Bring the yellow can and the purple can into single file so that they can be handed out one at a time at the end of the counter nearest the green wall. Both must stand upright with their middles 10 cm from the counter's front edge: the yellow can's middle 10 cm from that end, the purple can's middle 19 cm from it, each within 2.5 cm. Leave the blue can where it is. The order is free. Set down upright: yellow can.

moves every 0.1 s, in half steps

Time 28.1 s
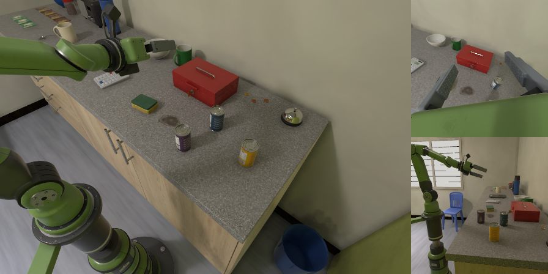C548 R469568391542532585588462471104

R500500500500500500488
R518508499499504503500
R546522496499512510500
R578540491497522515500
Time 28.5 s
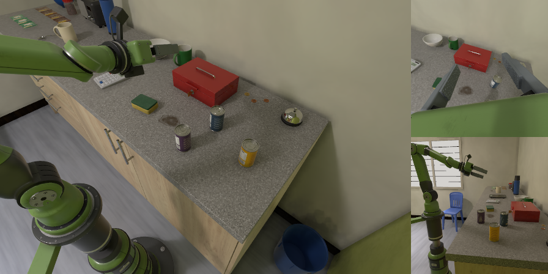C548 R474571391544534583588465467092

R601554483498528520500
R612562474499532522500
R613566467500534523500
R608568463499534522500
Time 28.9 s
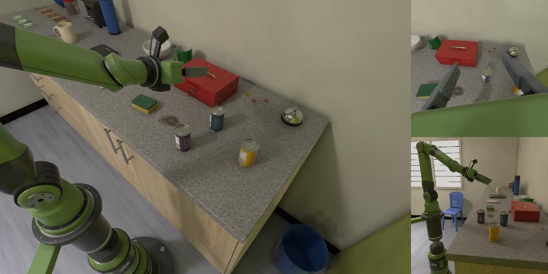C548 R495582386555542573584477450092

R605572455499534522500
R600576449499534522500
R594578443500534521500
R588580437499532519500
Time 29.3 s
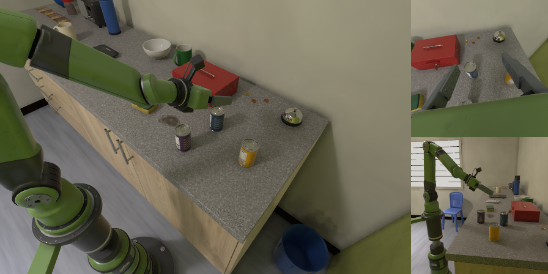C548 R513597376562550560574488433092

R585582432499532519500
R577584430499532519500
R570584426499532519500
R558578429499530519500
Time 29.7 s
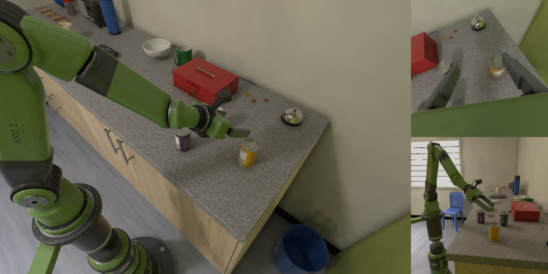C548 R527613363566558547560497420092

R545564439499524514500
R529544458501518509500
R514522480
hold
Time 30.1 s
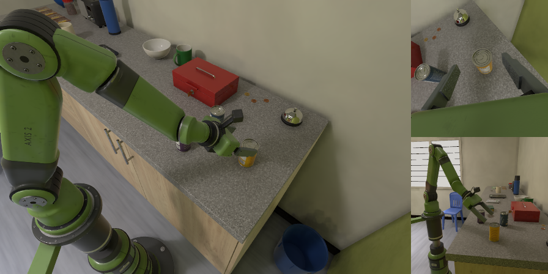C548 R532620356567562541552500414092

R500500500
hold
R503502501
R512518505
R524538509
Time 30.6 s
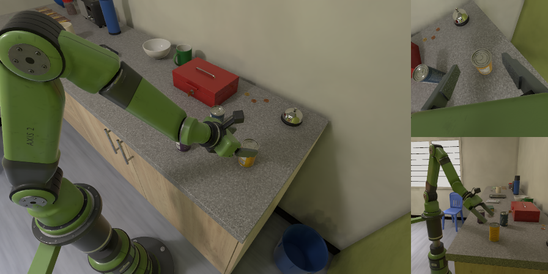C548 R534622356567562541552500414092

R535558517
R542568520
R544572523
R538566522500500500482
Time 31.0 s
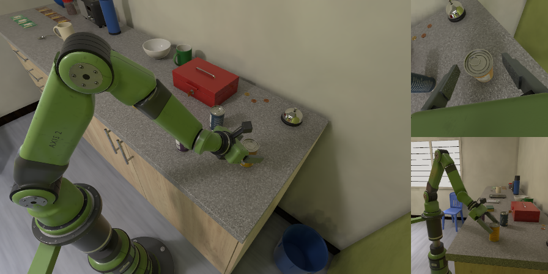C548 R541635360567562541552500414092

R532554519
R524540514
R514522508
hold
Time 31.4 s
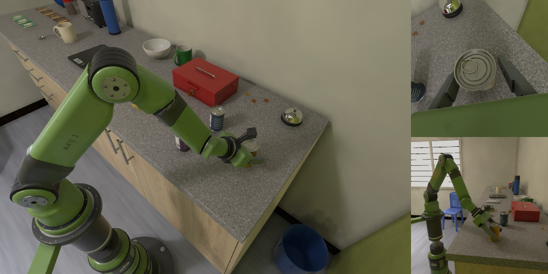C548 R545642362567562541552500414074

hold
R500500500500500500464
hold
hold
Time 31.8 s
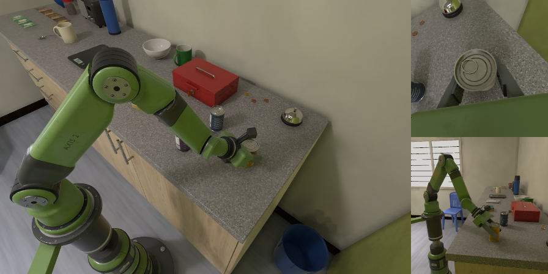C548 R545642363567562541552500414053

hold
hold
hold
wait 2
R500480500
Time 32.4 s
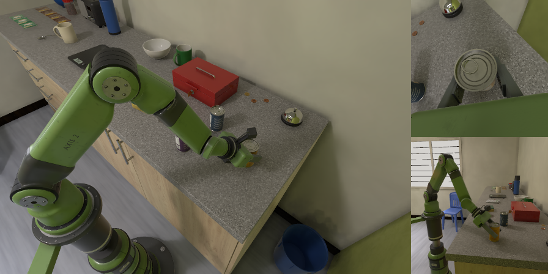C548 R545642363567562540552500414053

R500460500
R500444500
R500448500
R500464500
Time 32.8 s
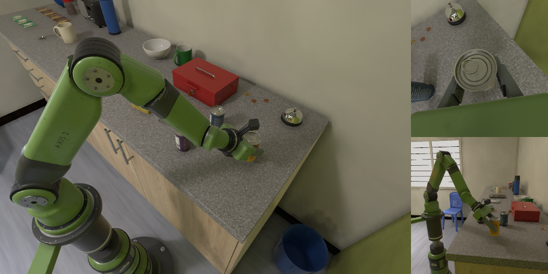C548 R545633363567562540552500414053

hold
hold
hold
R491500473500506500500
R481500444500512500500
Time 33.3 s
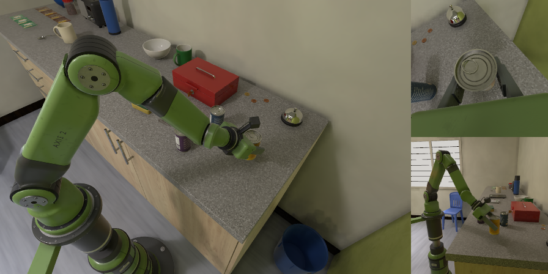C548 R545632362567562540551500414053

R474500411500522500500
R470504397500528500500
R468514394500530500500
R471526403498528501500
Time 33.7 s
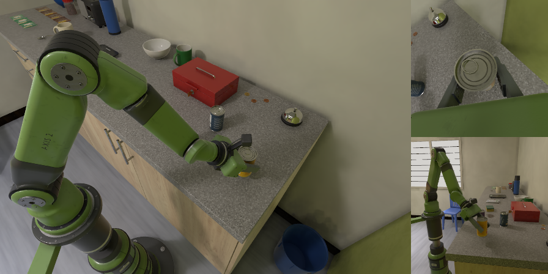C548 R539633344573562529537500407053

R479540431498520501500
R488546460
R495540484
R499526494
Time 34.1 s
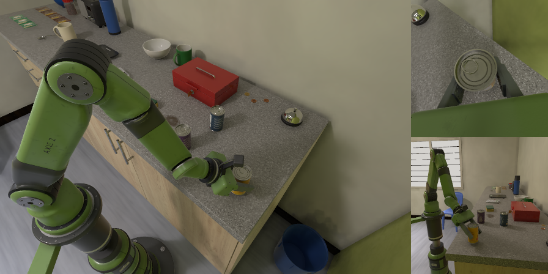C548 R536640334575562522528500404053

R500512500
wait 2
R498500501
hold
R500500500500500500532
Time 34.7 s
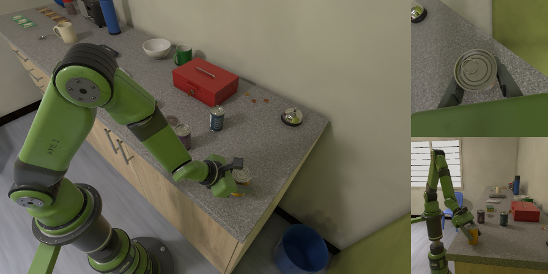C548 R536642334575562522528500404053

R500500500
hold
hold
hold
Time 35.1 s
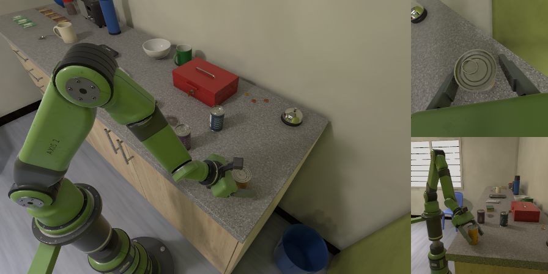C548 R536642334575562522528500404085

hold
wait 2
R484476496
R467452491
R450424485500498500500
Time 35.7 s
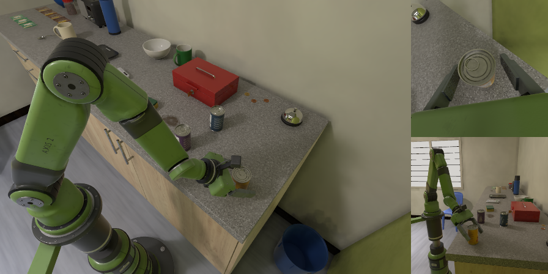C548 R534638333575562522528500404085

R445418486500494500500
R441422495500486500500
R442438508499480503508
R438458532499472503500
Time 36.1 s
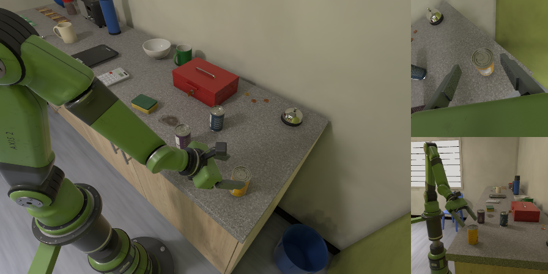C548 R523624333573562528536500407085

R435474552499466503500
R433488567499460503500
R434498573498458504500
R435502575498458504500
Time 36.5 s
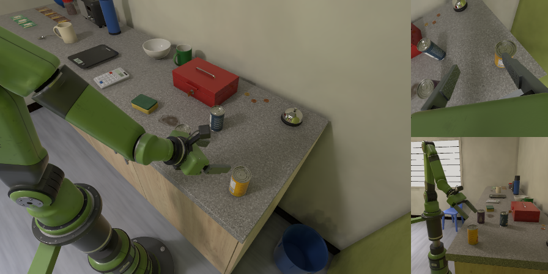C548 R511620344564564543557500418093

R435502575499458503500
R435502575499456503500
R433502576499456503500
R430502578498458504500
